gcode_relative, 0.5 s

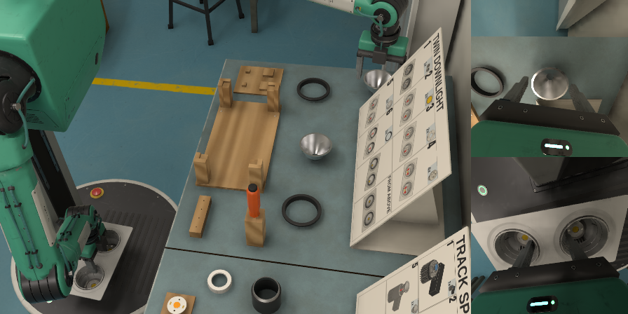R 44 -87 341, 0 0 -100, 6 100 0, 66. L 806 251 852, 0 0 -100, 98 -17 0, 87. Base. Camera 738 -957 1868, -18 65 -74, 98 19 -6

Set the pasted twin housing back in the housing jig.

T1 G91 G1 X-0.8 Y0.2 Z-4.6 A0.0 B0.0 C0.0 S25.7
T2 G91 G1 X0.0 Y0.3 Z-0.2
